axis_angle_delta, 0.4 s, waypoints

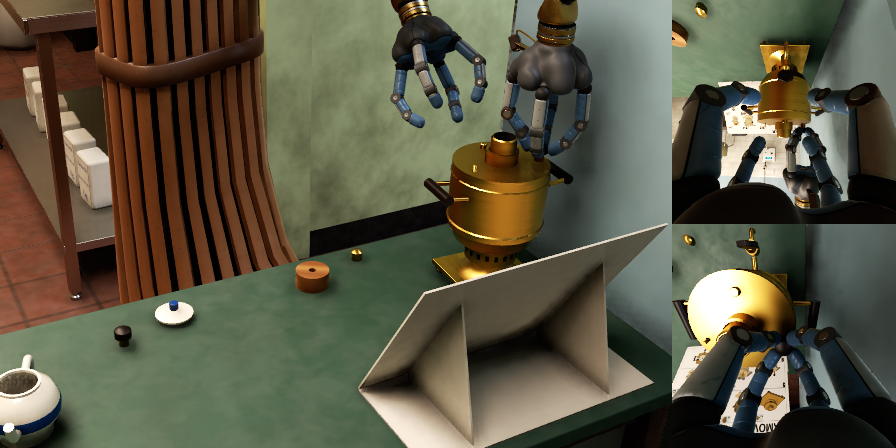R 743 50 270, 0 1 -100, 95 32 0, 20, tips 0 -19 178, 19 0 178, 0 21 178, -21 1 178. L 528 81 268, 66 -32 -68, -14 84 -53, 95, tips 0 57 179, 57 0 178, 0 -57 179, -57 0 179. Base. Camera 1418 -1289 908, -56 67 -48, 76 65 3

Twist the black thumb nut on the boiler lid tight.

right position: 0.1 0.0 0.2; rotation: -0.02 0.02 -1.00 4.9; gripper: 0.5; thumb: 0.0 2.3 -1.5; index: -3.3 0.0 -2.3; middle: 0.0 -3.3 -2.3; ring: 3.2 -0.1 -2.2
left position: 0.0 0.0 0.0; thumb: 0.0 0.0 0.0; index: 0.0 0.0 0.0; middle: 0.0 -0.1 0.0; ring: 0.0 0.0 0.0
